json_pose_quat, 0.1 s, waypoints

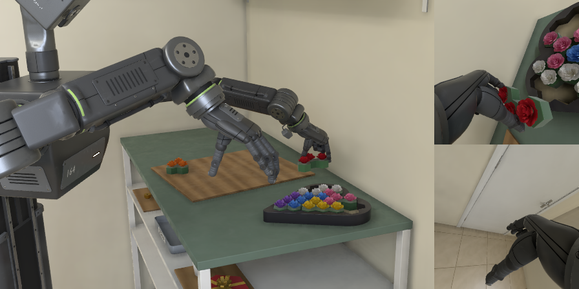R 525 -218 308, 0 0 -100, 100 0 0, 81, tips 13 -10 103, 18 89 104, 3 89 105, -11 90 102, -24 88 86. L 590 494 104, -6 29 -95, -98 -19 1, 46, tips 12 1 106, 13 -78 107, 6 -38 52, -8 -35 47, -18 -35 42. Base. Camera 699 -1039 603, -24 93 -28, 97 24 -4
{"right": {"position": [0.525, -0.218, 0.308], "rotation": [0.000, -0.707, -0.707, 0.001], "gripper": 0.081, "thumb": [0.013, -0.010, 0.103], "index": [0.018, 0.089, 0.104], "middle": [0.003, 0.089, 0.105], "ring": [-0.011, 0.090, 0.102], "little": [-0.024, 0.088, 0.086]}, "left": {"position": [0.590, 0.494, 0.104], "rotation": [0.095, -0.761, 0.631, 0.118], "gripper": 0.046, "thumb": [0.012, 0.001, 0.106], "index": [0.013, -0.078, 0.107], "middle": [0.006, -0.038, 0.052], "ring": [-0.008, -0.035, 0.047], "little": [-0.018, -0.035, 0.042]}, "base": [0.000, 0.000, 0.000]}

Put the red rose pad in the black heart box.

{"right": {"position": [0.524, -0.218, 0.308], "rotation": [0.000, -0.707, -0.707, 0.000]}, "left": {"position": [0.606, 0.471, 0.097], "rotation": [0.099, -0.738, 0.658, 0.113], "gripper": 0.031, "thumb": [0.013, -0.014, 0.108], "index": [0.014, -0.061, 0.108], "middle": [0.006, -0.037, 0.053], "little": [-0.018, -0.035, 0.043]}}
